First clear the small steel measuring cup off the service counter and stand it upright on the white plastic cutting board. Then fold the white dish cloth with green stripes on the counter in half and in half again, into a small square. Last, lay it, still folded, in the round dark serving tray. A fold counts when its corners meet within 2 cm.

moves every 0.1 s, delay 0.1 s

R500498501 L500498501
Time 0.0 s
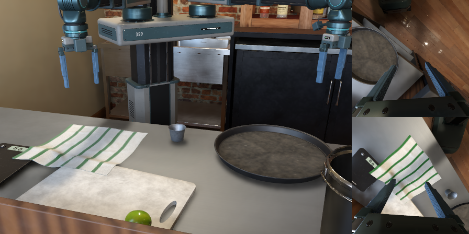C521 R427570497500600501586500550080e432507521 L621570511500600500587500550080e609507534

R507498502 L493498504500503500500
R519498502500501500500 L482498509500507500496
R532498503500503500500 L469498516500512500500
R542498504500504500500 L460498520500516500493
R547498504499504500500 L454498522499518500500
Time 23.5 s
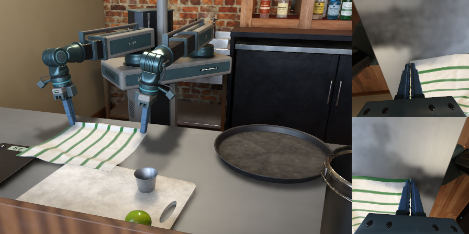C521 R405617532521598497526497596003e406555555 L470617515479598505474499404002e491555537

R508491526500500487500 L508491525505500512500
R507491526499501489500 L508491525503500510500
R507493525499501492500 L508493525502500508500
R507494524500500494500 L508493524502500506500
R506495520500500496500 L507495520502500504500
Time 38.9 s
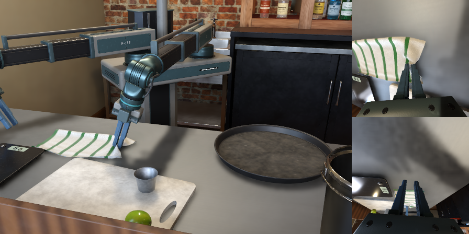C521 R362609505552585489526497596020e348555529 L452613481462592509590539481005e484555499

L498488501503500510500
L499492501
L500496501500500502500
hold
hold
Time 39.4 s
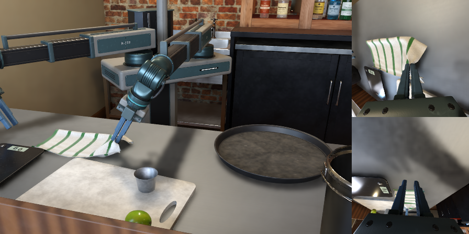C521 R362609505552585489526497596020e348555529 L451610481451586512585550482003e488555498

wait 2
L494493503501500505500
L488487506502501509500
L481480508503501514500
L476475509504501517500
L475470509505501519500
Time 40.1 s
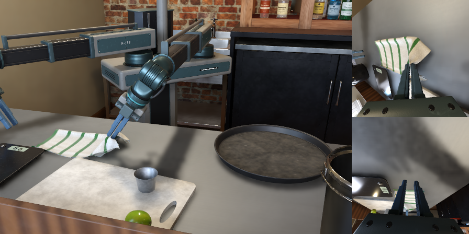C521 R362609505552585489526497596020e348555529 L445605483439578515576563483003e490555498

L475468509505501519500
L472467509504501519500
L467470510503500516500
L463490511501500505500
L462511512498500493500
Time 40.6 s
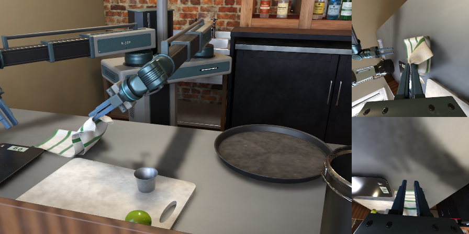C521 R362609505552585489526496596020e347555529 L430591487420556521555583487003e485555500

L462524512496500486500
L466528511495500483500
L468528511494500482500
L469525510494500482500
L475519508495501485500
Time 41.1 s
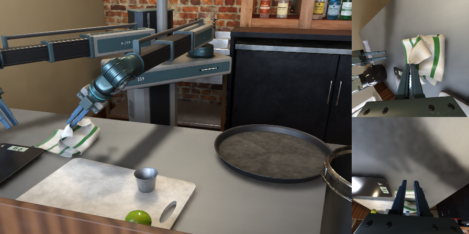C521 R362609505552585489526497596020e348555529 L411604492438577516574564482003e457555507

L483512505497501489500
L493505503498500494500
hold
hold
L501498501
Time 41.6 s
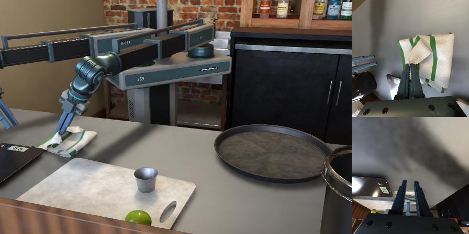C521 R362609505552585489526497596020e348555529 L404609494449585513582553479003e448555509

hold
hold
L500499500496498500500
L500499500492495500500
L500499500488493500500
L499499500485491499500
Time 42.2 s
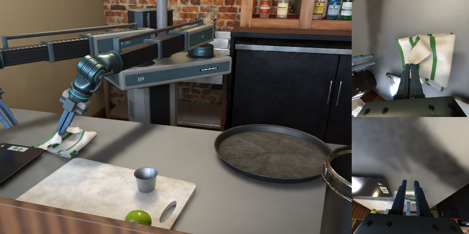C521 R362609505552585489526497596020e348555529 L404609494449586502584551479003e449555515

L498499500483491498500
L498498500483492496500
L499498500483494493500
L499498500484495491500
L499499501485497489500
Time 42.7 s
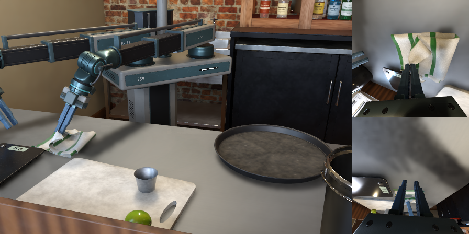C521 R362609505552585489526497596020e348555529 L403610493459586470591535477003e443555533

L499500501487498486500
L498500502489498485500
L498500502491499484500
L497501502494499482500
L497502502498499482500
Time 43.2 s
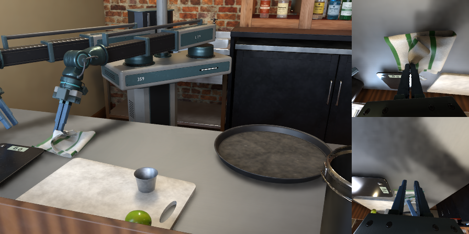C521 R362609505552585489526497596020e348555529 L402611494484588454597505475003e428555542

L496504502501499482500
L496504502504498482500
L495503502506498482500
L495501502507498483500
L496500502506498486500
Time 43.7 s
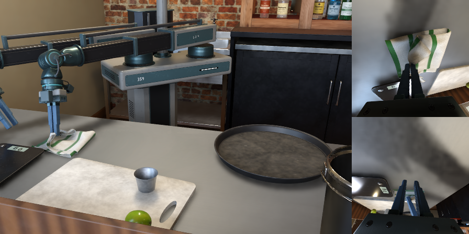C521 R362609505552585489526497596020e348555529 L399613494514591461594476476003e408555537

L498498502505498490500
L500498501503499495500
hold
hold
L501498501500500500540
L501498501500500500540
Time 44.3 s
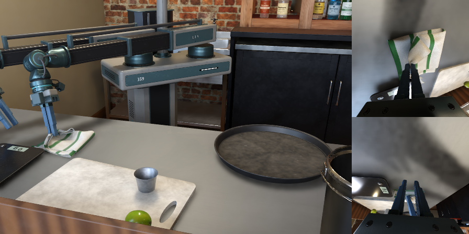C521 R362609505552585489526497596020e348555529 L398613495522591466592469476003e402555534

L500498501500500500540
L500497501499500500540
L500497501499500500533
hold
L501498500
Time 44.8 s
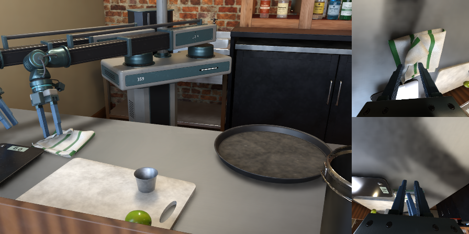C521 R362609505552585489526497596020e348555529 L398613495523591466592469477043e402555535

hold
hold
hold
hold
hold
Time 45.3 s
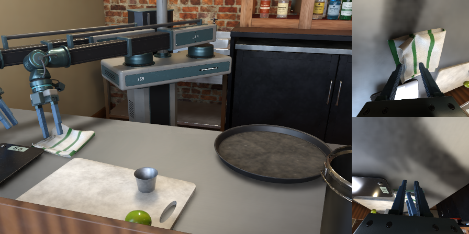C521 R362609505552585489526497596020e348555529 L398613494523591466592469477046e402555534

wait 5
L499496501496502502500
L497493502492503504500
L497490503489504507500
L498489502488505510500
L502489500489504513500
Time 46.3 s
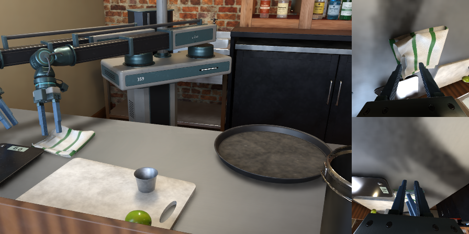C521 R362609505552585489526497596020e348555529 L397610495512587452593474476046e408555543

R501497500500500500512 L506490499492503516500
R504496499499499499500 L511491498494502518500
R507495499497499498535 L514492497497501518503
R513494498496499498500 L515494497500500518500
R519493497497500497540 L516495496503499518504
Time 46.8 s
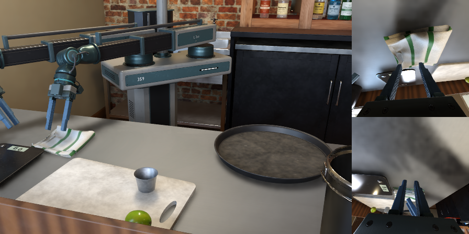C521 R365608505554583487525499597033e349555530 L402607494485582445597501475046e428555548

R523493496498500497538 L516497497506499517500
R523494496499500498532 L515499498509500516500
R523495496499500498500 L515499498511501515500
R523496495 L515499498512501514500
R523497495500500499500 L514498498513501513500
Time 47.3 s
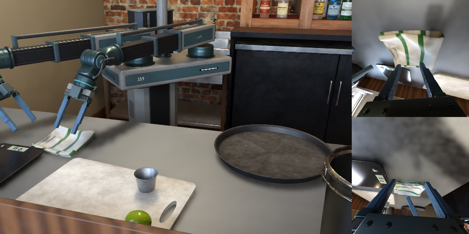C521 R377606502557580485525500597080e358555529 L410607492461582458592532478050e448555540

R522497495 L514497498513502512500
R522498495 L514497498514503511500
R522498495 L515497499515504510500
R523498495 L515497498516506507500
R522497494 L515499498516508504500
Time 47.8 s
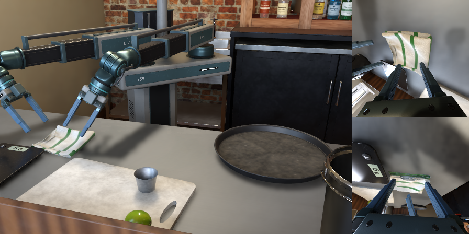C521 R388606499558580485525499597080e368555527 L417607491444581482583554484050e463555525

R522497494 L514499498515510501500
R521498494 L512499498514510500500
R518498496 L509499499512509499500
R513498497 L507498500509507499500
R506498499
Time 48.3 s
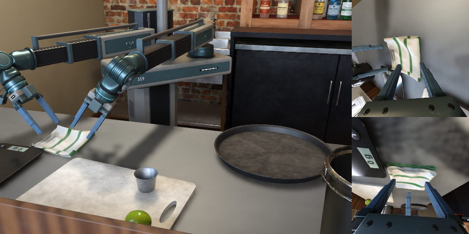C521 R398606496558580486525499597080e377555525 L423607489443581510580558484050e468555507

R502497500 L502498501
hold
L500498501500500500500
R501498501
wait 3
R501498501
hold
hold
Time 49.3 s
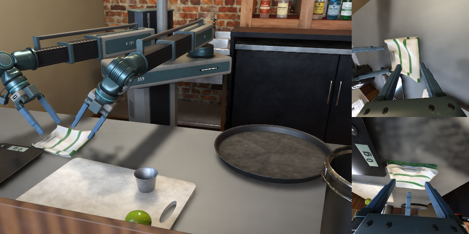C521 R398606496558580485525500597080e377555525 L423607490443581511580558484050e468555506

hold
R500502501501500503500
R499507501502500507500
R498511502502500511500
R497513503503500513500
R497513503504500514500
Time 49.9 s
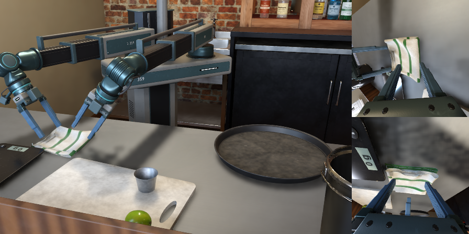C521 R397611496546588488525500597080e383555524 L423607490443581511580558484050e468555506

R496512502504500515500
R495510502504500515500
R495508503503500514500
R496505502503500511500
R497502502502499508500
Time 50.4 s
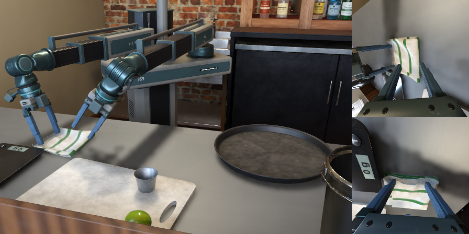C521 R395617497523597494525500597080e393555522 L423607489443581511580558484050e468555506

R498500502501500505500
hold
hold
hold
R500496501498500496500
R500494501497499491500
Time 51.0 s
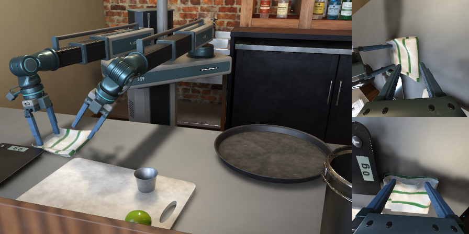C521 R395617497519598495525500597080e393555522 L423607490443581511580558484050e468555506

R499490501496499487500
R499486501495500484500
R496483502495500483500
R493481503495500483500
R492482503496500486500
